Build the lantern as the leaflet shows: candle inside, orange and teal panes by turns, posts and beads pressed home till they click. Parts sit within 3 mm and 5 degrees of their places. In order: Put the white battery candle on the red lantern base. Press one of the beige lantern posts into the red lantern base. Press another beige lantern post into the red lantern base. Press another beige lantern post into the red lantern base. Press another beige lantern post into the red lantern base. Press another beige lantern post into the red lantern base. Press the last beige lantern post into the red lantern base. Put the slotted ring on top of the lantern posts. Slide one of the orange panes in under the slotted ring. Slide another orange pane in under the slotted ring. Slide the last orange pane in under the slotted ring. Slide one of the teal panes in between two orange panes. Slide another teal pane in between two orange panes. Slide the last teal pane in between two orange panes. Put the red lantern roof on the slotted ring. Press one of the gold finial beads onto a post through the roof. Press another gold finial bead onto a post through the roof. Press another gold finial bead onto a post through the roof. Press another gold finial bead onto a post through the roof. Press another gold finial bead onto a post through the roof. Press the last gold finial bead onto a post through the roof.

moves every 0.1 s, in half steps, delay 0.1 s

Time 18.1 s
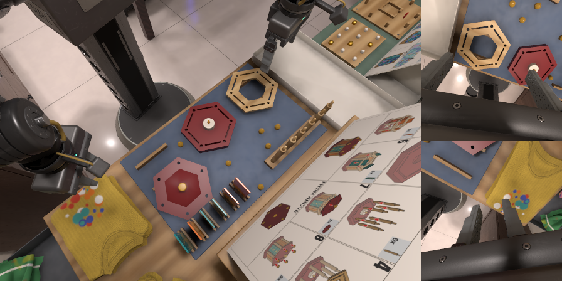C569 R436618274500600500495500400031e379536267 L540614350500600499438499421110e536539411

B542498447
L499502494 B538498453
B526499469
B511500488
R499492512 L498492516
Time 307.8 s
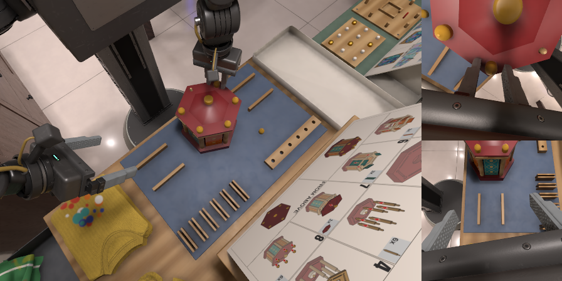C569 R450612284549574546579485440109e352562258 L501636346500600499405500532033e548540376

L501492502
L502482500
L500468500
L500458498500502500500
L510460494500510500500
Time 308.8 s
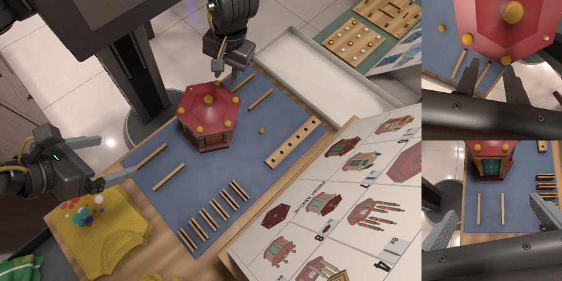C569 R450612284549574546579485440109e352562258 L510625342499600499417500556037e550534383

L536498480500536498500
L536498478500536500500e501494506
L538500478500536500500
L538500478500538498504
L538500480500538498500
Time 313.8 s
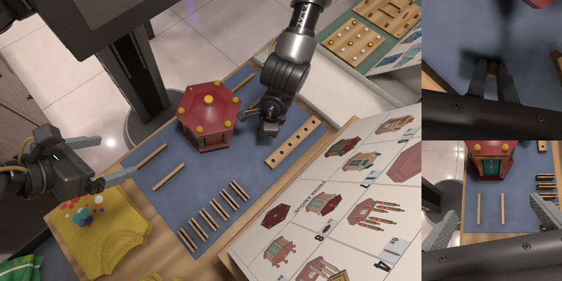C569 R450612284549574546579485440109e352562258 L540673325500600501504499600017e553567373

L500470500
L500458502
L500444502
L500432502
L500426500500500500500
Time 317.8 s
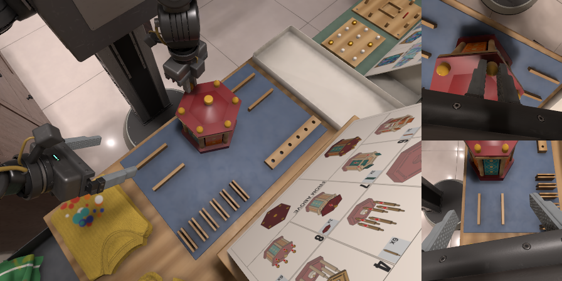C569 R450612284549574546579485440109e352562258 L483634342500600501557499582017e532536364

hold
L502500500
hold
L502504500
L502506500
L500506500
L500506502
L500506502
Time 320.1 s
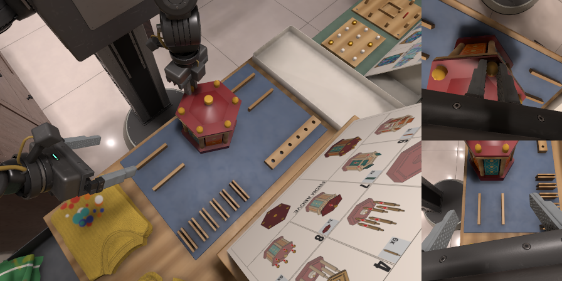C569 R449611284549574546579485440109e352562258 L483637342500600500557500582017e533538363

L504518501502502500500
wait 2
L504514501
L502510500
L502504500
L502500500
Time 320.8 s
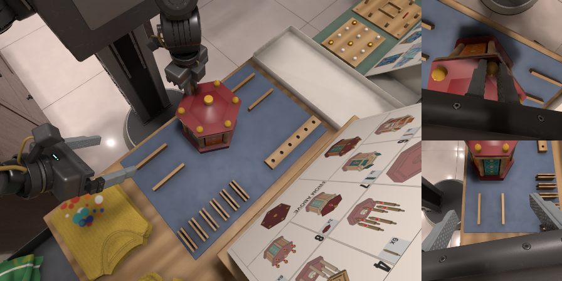C569 R450612284549574546579485440109e352562258 L483637342499600501557499582017e533538363

hold
hold
L502500500500500500509
L502498500
hold
L502496500500500500509
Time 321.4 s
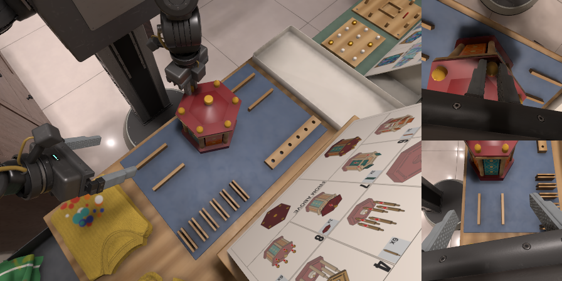C569 R450612284549574546579485440109e352562258 L483637342499600501558499582018e533538363

hold
L500494500
L500492500
L498492500500500500509
hold
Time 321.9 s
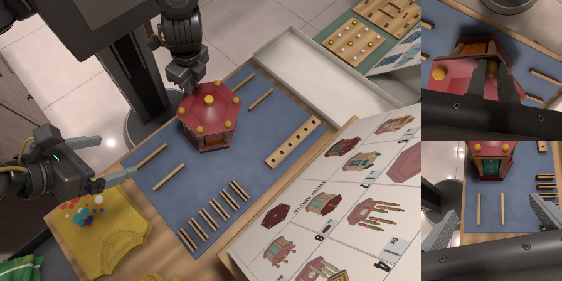C569 R450612284549574546579485440109e352562258 L484636342499600502557499582018e533538364

hold
hold
hold
L500500500500500500490
hold
hold
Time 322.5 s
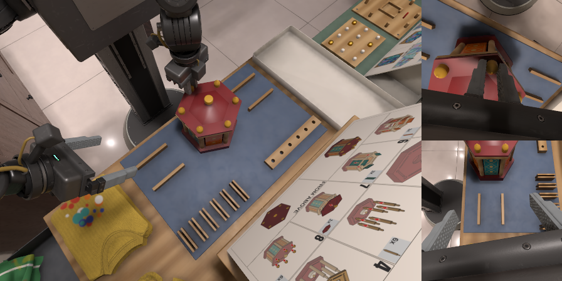C569 R450612284549574546579485440109e352562258 L484636341499600501557499582018e533537364

hold
L500498500
L500494500
L500488500
L500484502
L500482502
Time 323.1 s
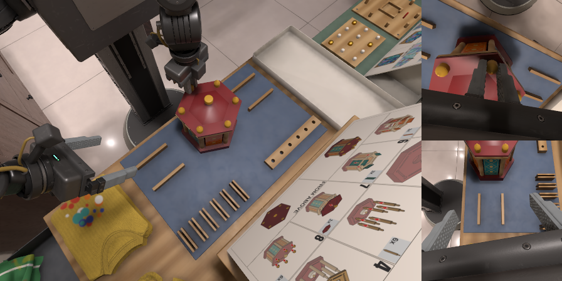C569 R450612284549574546579485440109e352562258 L484634341499600501557499582017e533536365

L500480502
L500482500
L502484500
L502490500
hold
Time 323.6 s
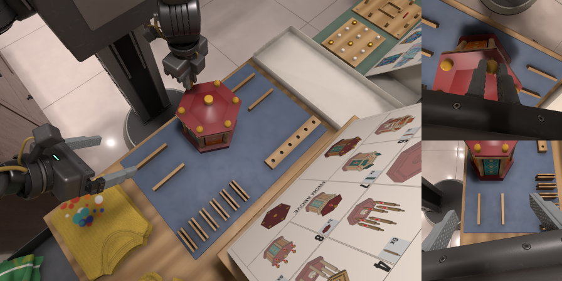C569 R450612284549574546579485440109e352562258 L484630342499600501557499582017e533533366

L500504500
L500508500
L498514501e495502495
L498516501
L500514500
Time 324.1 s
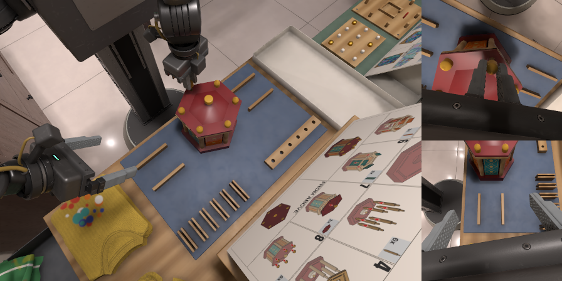C569 R450612284549574546579485440109e352562258 L483631342499600501557499582017e532533365

L502510499
L502506500
L500504502
hold
hold
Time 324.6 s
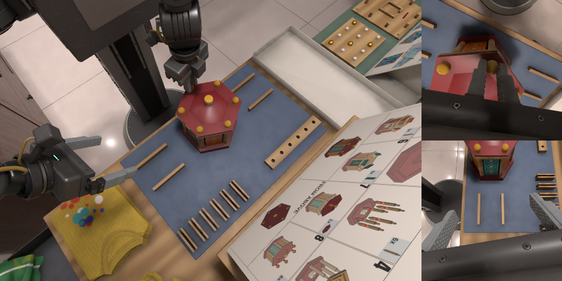C569 R450612284549574546579485440109e352562258 L483634342499600501557499582017e533535365

L500500500
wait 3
L502500500
L502502500
L500504500
L500506500
L500506500
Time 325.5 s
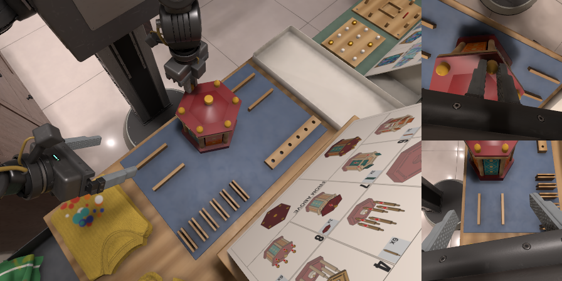C569 R450612284549574546579485440109e352562258 L484634342499600501557499582017e533536364

L500506500
L500504500
hold
hold
L500502502
L500504502
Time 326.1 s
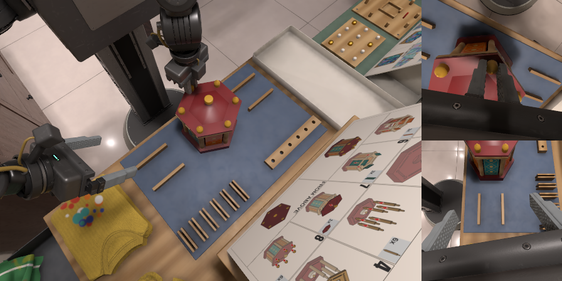C569 R450612284549574546579485440109e352562258 L484635342499600501557499582017e533536364

L500506500
L500506500
L500508500
L500508500
L500510500
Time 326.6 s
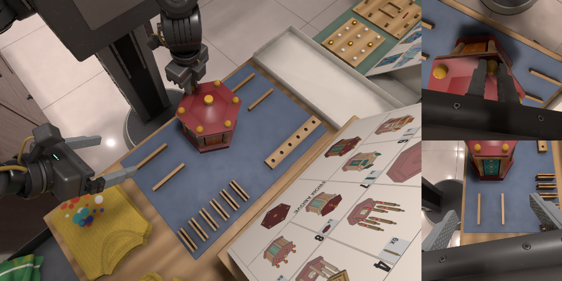C569 R450611284549574546579485440109e352562258 L484636342499600501557499582017e533537364

L502514500
L502516500
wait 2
L500512500
L500508500
L502504500
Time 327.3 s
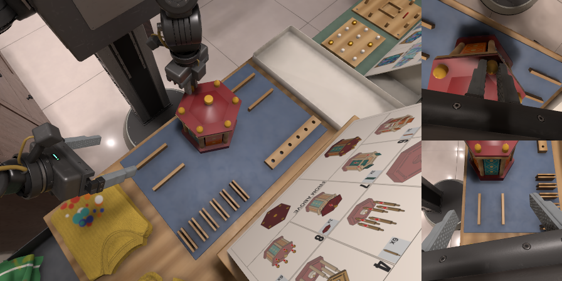C569 R450612284549574546579485440109e352562258 L484636342499600501557499582017e533537364

L502500500
hold
hold
L502500500500500500509
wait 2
L502500500500500498509
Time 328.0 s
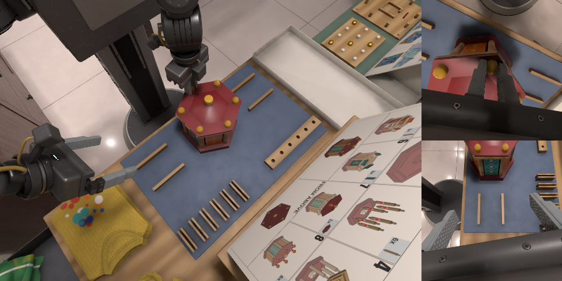C569 R450611284549574546579485440109e352562258 L484636342499600501557499582017e533537364

L500500500500500498509
L500500500500500500509
L502500500498500500509
hold
L500500500500500500509
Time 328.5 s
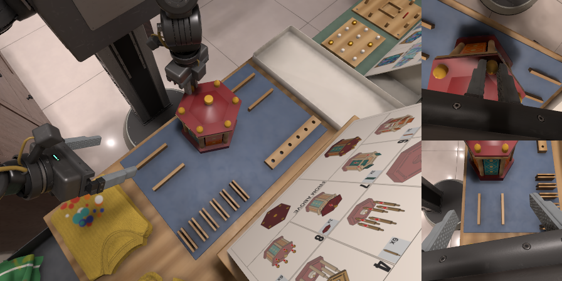C569 R450612284549574546579485440109e352562258 L484636342499600501557499582018e533537364

hold
L500498500
L500496500
hold
L500494500500500500509
hold
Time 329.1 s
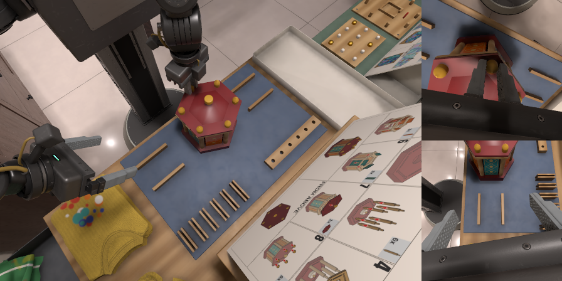C569 R450612284549574546579485440109e352562258 L484636342499600501557499582018e533537364

hold
hold
L500500500500500500514
hold
L501502502
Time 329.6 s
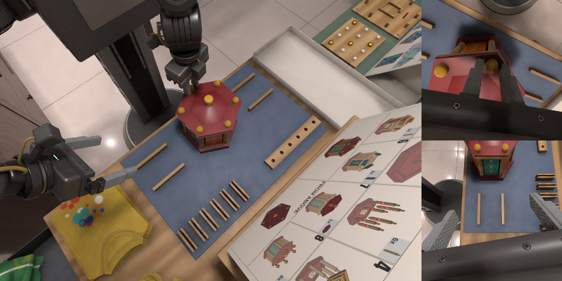C569 R450612284549574546579485440109e352562258 L484635341499600501557499582032e533537364

hold
hold
L500500500
hold
L500492500
L498482500
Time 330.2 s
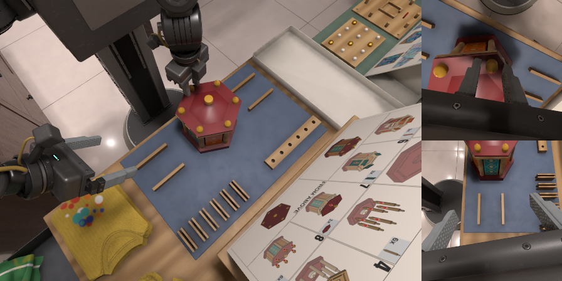C569 R450612284549574546579485440109e352562258 L484635342499600501557499582032e533536364

L498466500
L500454500500500500505
L509446504500496502500
L520448509501490502509
L539462516502482507500
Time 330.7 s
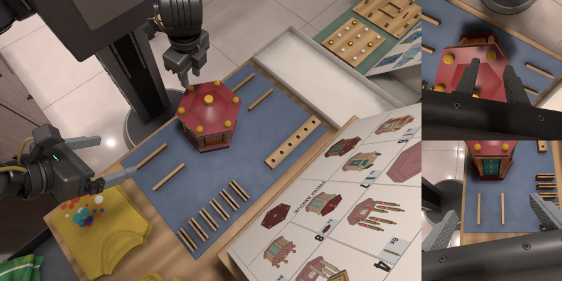C569 R450612284549574546579485440109e352562258 L486623342499600501555500584041e535528371

L555476519505472512508e561496564
L564484524505466514500
L568486525505466514507
L568486525505466514500
L566486524505466514508
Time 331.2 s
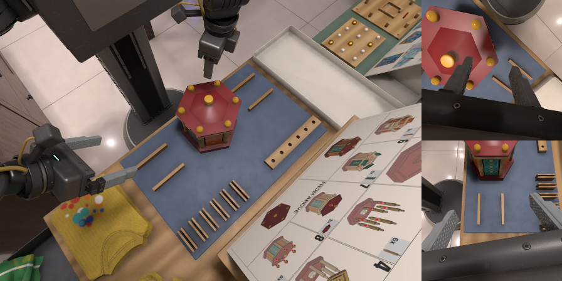C569 R450612284549574546579485440109e352563258 L500619348487599503531501595056e549529386

L566488524503468515500
L568490525500470516509e551518588
L570494525496474517500
L569496521493476521509
L570500519490478522500
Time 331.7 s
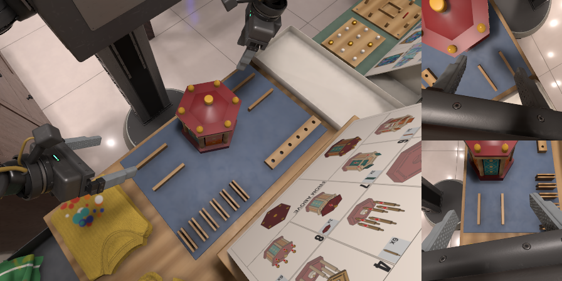C569 R450612284549574546579485440109e352562258 L520616355470595496501505600082e566537414

L570498517489478520509
L569498521491478520500
L569498523490476522508
L567500522491478520500
L565500520491480519506
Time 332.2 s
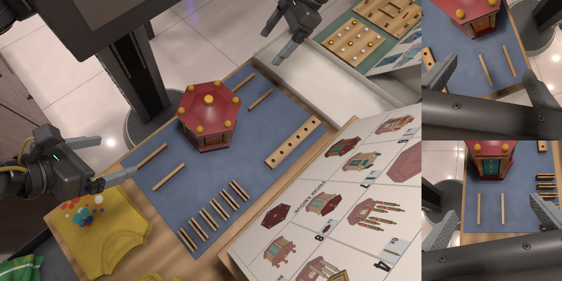C569 R450612284549574546579485440109e352562258 L539616360454586479479512597099e572548439

L558498516492480517500e501522556
L551496512492482515504
L539494509495488513500
L529496509496490509500
L519498505497492505500
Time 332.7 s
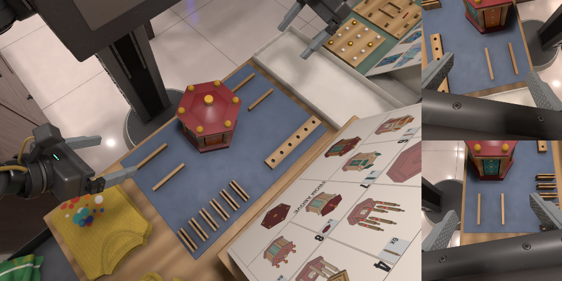C569 R450612284549574546579485440109e352562258 L552615364447578467464514592109e572554450

L512500503499496504500
hold
L500500500
hold
hold
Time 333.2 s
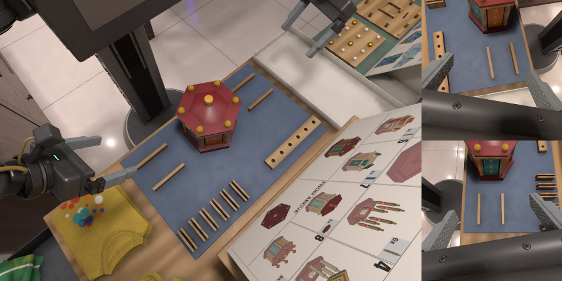C569 R450612284549574546579485440109e352562258 L553615364446577466462514591109e572554450

hold
hold
hold
hold
hold
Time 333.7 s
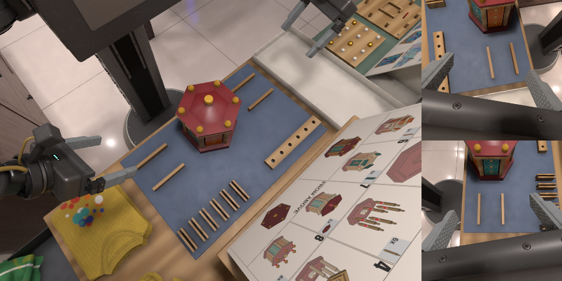C569 R450612284549574546579485440109e352562258 L553615364446577466462514591109e572554450

hold
hold
hold
hold
hold
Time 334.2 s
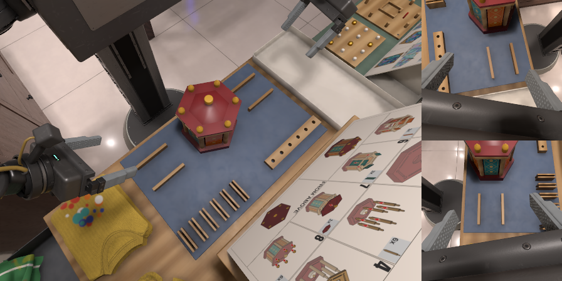C569 R450612284549574546579485440109e352562258 L553615364446577466462514591109e572554450

done
